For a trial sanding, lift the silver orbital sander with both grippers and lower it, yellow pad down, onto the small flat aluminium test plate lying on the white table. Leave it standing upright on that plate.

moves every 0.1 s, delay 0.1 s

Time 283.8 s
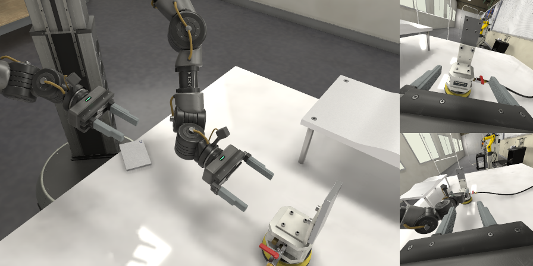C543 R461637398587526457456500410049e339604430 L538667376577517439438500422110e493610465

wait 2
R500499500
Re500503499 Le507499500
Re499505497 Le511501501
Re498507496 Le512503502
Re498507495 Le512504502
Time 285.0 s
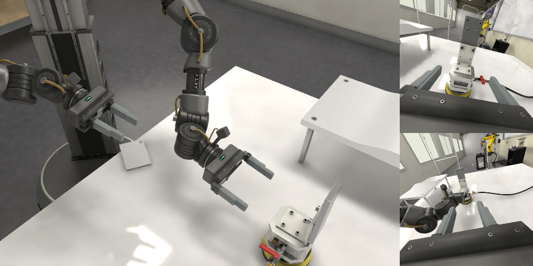C543 R462637398587526457456500410049e337611425 L538667377577517439438500422110e504614467

Re498514492 Le515509502
R500498500e498513492 Le514510502
Re499513493 Le513510501
Re499513493 Le512510501
Re499512493 Le511509501
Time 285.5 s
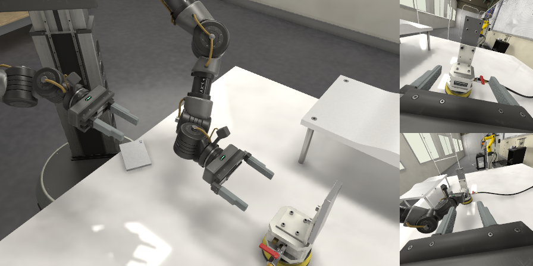C543 R462637398587526457456500410049e336618422 L538667377577517439438500422110e511619468

Re500512493 Le510509500
Re500512493 Le510509500
Re500512494 L500500500500500500500e509510500
R500500500e500510494 Le508509501
Re501508495 L500500500e506508500
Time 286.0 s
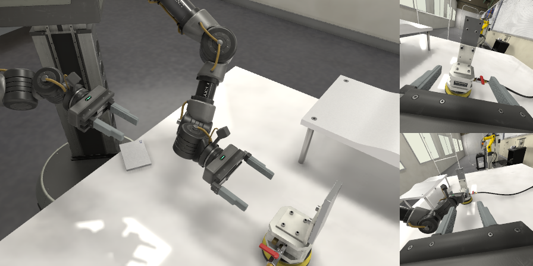C543 R462637398587526457456500410049e336624418 L538667377577518439438500422110e516623468

Re501508496 Le505506500
Re501506497 Le504505500
R500501500
Re500503499 Le501503500
L500500500
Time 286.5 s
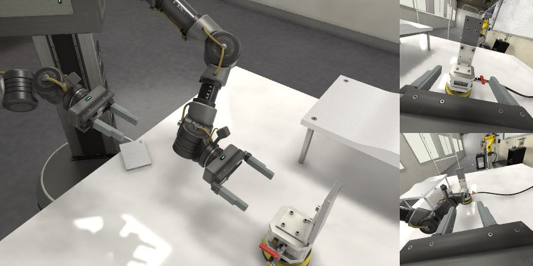C543 R462637398587526457456500410049e336627417 L538667376577517439438500422110e517626468

R499500501
L500500500
hold
hold
L505506496
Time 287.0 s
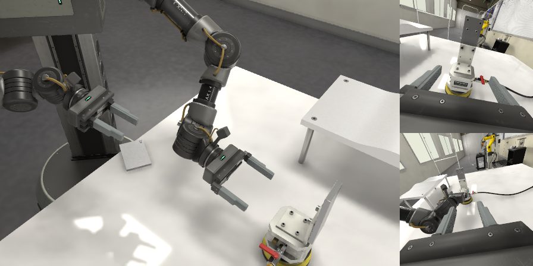C543 R462637398587526457456500410049e336627417 L538667377577517439438500422110e517626468

L511512492
L517519488
L521522485
L525522483
L526519482
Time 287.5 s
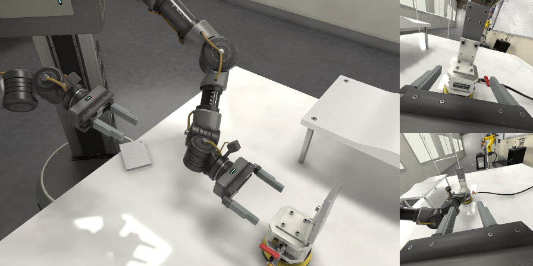C543 R462637398587526457456500410049e336627417 L547676370577517439438500422110e513631467

R500500500 L527516481
L526512480
L524508481
L521505483
L515504488
